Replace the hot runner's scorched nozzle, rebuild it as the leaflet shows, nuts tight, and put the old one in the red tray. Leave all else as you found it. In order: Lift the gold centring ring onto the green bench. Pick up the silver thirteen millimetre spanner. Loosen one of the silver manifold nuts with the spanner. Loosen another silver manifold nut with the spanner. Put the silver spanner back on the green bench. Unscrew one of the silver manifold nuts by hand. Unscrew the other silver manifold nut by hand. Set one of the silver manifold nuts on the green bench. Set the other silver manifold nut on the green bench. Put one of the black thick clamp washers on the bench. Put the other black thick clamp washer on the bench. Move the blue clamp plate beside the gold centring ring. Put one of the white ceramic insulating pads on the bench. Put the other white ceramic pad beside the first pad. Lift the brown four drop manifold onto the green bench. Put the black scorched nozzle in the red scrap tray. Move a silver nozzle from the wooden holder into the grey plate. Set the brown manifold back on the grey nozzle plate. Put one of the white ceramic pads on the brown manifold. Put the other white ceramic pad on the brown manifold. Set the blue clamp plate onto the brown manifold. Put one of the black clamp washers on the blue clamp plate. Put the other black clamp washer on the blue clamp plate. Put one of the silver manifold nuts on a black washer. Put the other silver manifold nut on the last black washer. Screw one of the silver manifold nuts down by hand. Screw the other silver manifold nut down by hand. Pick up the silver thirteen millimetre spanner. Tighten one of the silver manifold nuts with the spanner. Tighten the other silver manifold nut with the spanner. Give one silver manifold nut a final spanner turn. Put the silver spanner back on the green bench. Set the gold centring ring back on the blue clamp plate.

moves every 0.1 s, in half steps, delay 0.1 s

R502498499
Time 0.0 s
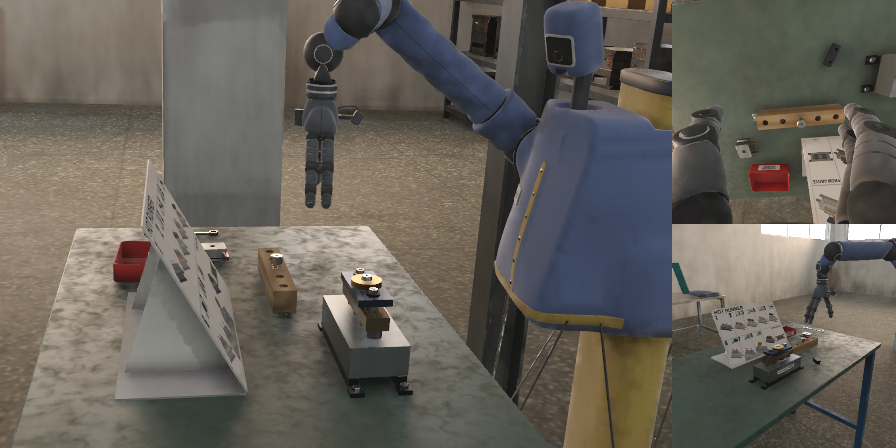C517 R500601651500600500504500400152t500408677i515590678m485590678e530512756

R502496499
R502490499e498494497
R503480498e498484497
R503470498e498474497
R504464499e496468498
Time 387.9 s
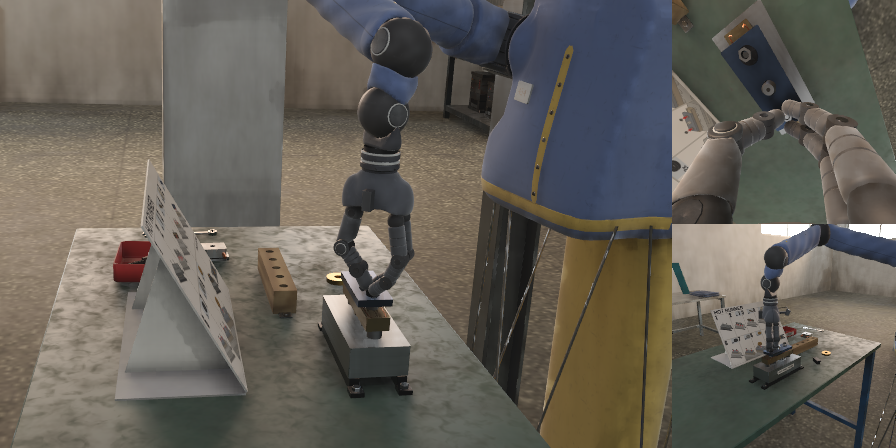C517 R524612554501600500588499452000t500490676i515507676m485512679e491495653

R504500499501602502500e492534499
R504500499501600502500
R504500499501596502500t500506497m500490496
R503500498500594500500e493530500
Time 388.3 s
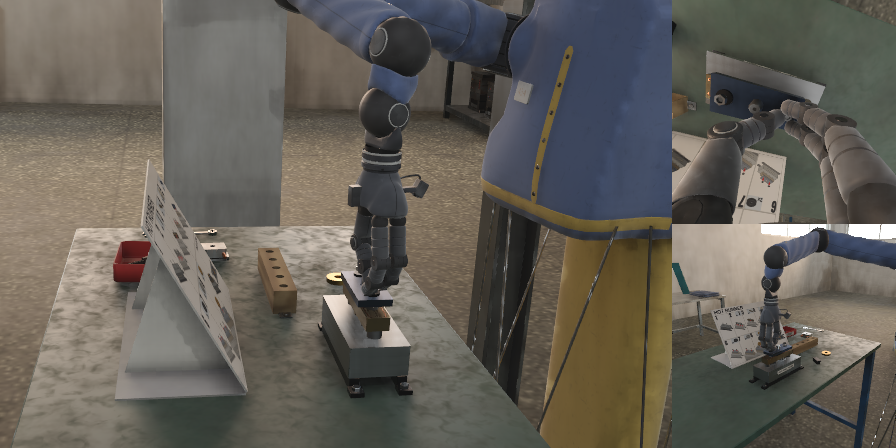C517 R525612555500600500532500405000t500490676i515505676m485512679e488502653

R503500498500592500500e502502496
R502500499500590500500e503490498
R502500499498590501500t500506498m500492497
R502500499500564503500t500503499m500496499e500506497
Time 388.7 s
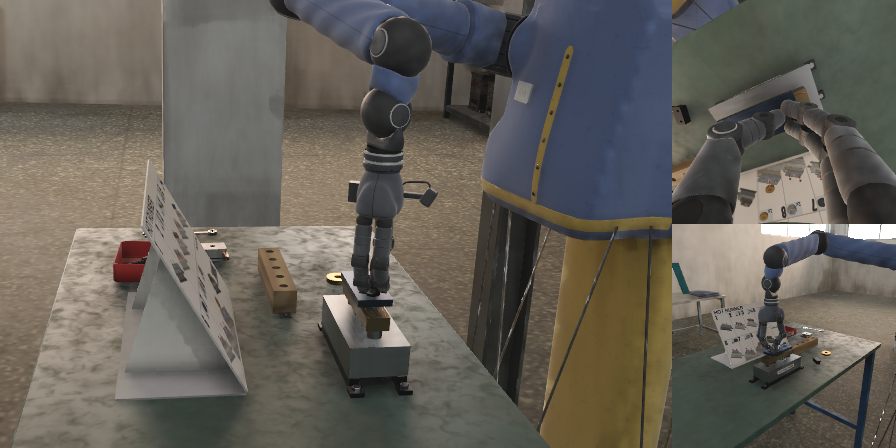C517 R525612554501600500474500404000t500490675i515505676m485512678e488504653

R500498500500530500500t500499500i500501500m500501500e505490496
Rt500498500i500502500m500502500
Rt500497500i500504500m500503500
Rt500496500i500505501m500505500
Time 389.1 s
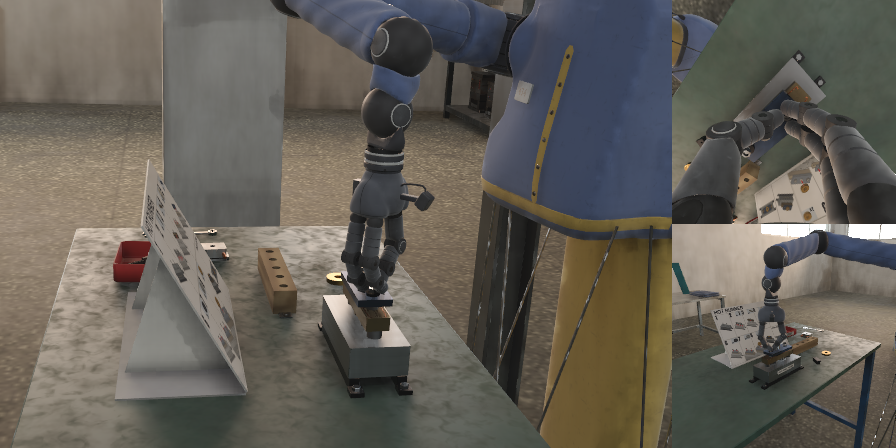C517 R525612554501600500440500420000t500488676i515505676m485513679e488503653

Rt500493500i500511502m500506500
Ri500513502m500504499
Rt500496501i500513502
R502498499500490500500i500505501
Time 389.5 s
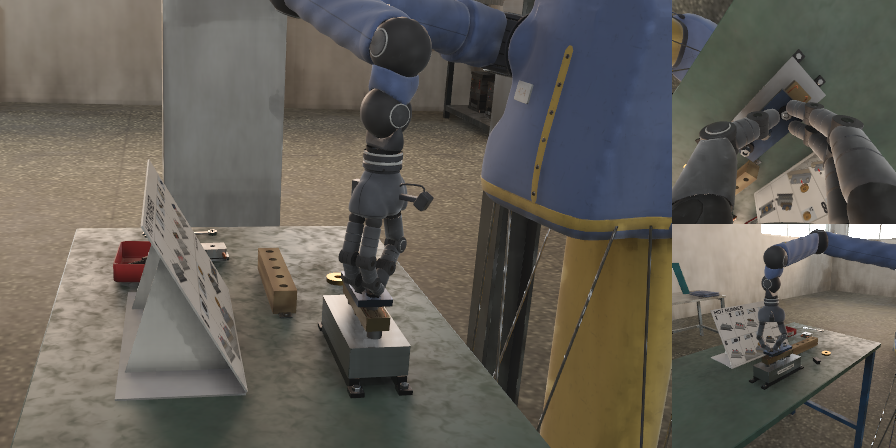C517 R525612554500600500440500420012t500482676i515515677m485518678e488503653

R502498499501456502500i500500501
R500498500501420502500i500498500e509472498
R503498500500402500500
R501498502500398500500e510464500
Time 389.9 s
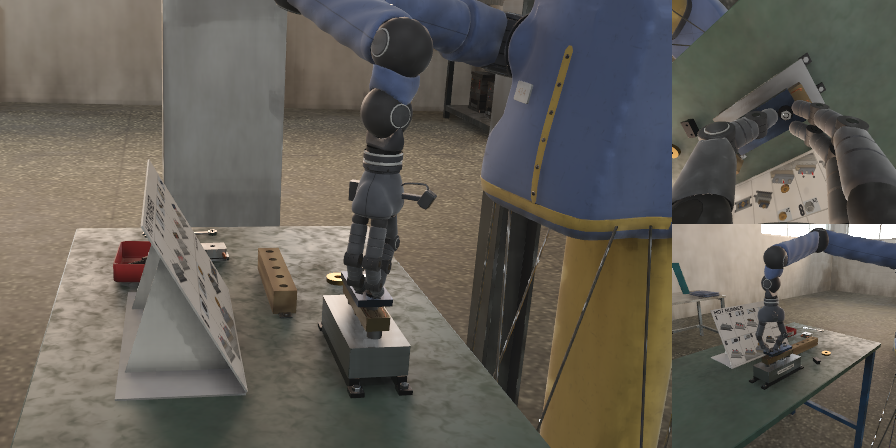C517 R525612554500600500458500409017t500480677i515520678m485519678e489500653

R500498500500398500500
R500498500500396500500
R502498499500396500500e516464495
R500496497500398500500
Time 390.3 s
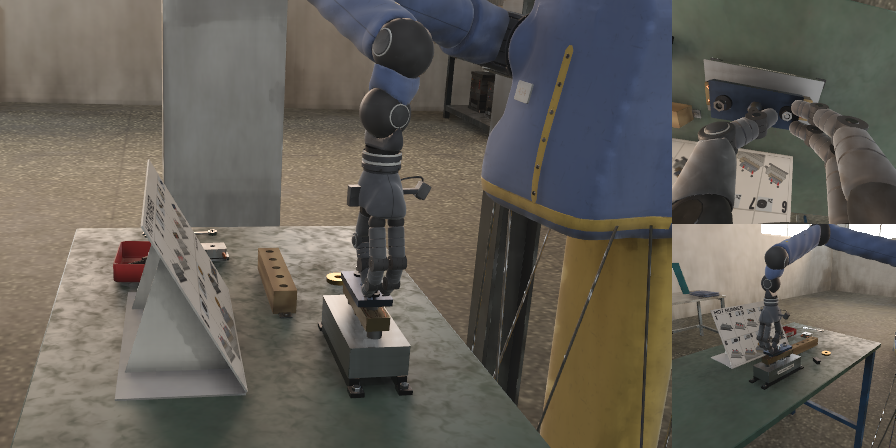C517 R524613554500600500540500409016t500480677i515519678m485519678e492492652

R500496497500396500500
R500498497500398500500e521460494
R502498499500396500500
R502496499500396500500
